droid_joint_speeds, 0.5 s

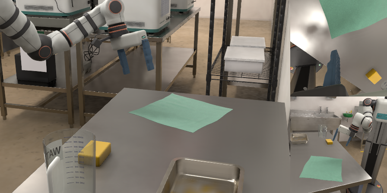R joints 34 -14 84 -30 -111 -27, 496 -205 145, 11 -27 -95, 35 -89 30, 96. Torso joints 871. Camera -110 -1406 523, 46 82 -33, 87 -49 0

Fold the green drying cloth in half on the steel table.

[-0.01, 0.00, 0.00, 0.00, 0.01, 0.00, 0.00, -0.080]
